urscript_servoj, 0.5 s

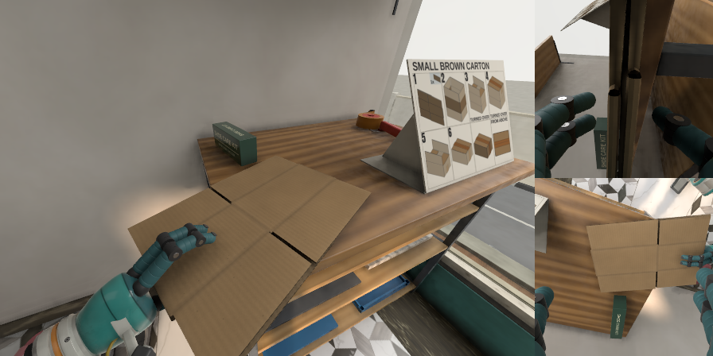R joints 115 73 -74 109 114 -90 -68, 421 -170 372, 15 12 -98, -66 75 -1, 126, tips 0 -75 146, 12 74 147, -12 74 147. L joints 25 52 -71 103 70 35 -30, 390 84 1, 69 -72 0, 0 0 -100, 52, tips 0 35 146, 12 -34 147, -12 -34 147. Torso joints 481. Base. Head -3 32. Camera 198 -5 257, 85 -4 -53, -5 -100 0
servoj([2.0140, 1.2799, -1.2882, 1.8948, 1.9898, -1.5674, -1.1935]) # right
rq_move(0) # right
set_thumb([0.000, -0.075, 0.146]) # right
set_index([0.012, 0.074, 0.147]) # right
set_middle([-0.012, 0.074, 0.147]) # right
servoj([0.4297, 0.9118, -1.2402, 1.8025, 1.2219, 0.6102, -0.5310]) # left
rq_move(150) # left
set_thumb([0.000, 0.035, 0.146]) # left
set_index([0.012, -0.034, 0.147]) # left
set_middle([-0.012, -0.034, 0.147]) # left
set_torso([0.481])
set_base([0.000, 0.000, 0.0000])
set_head([-0.0519, 0.5577])

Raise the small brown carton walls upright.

rq_move(192) # left
set_thumb([0.000, 0.024, 0.146]) # left
set_index([0.012, -0.023, 0.147]) # left
set_middle([-0.012, -0.023, 0.147]) # left
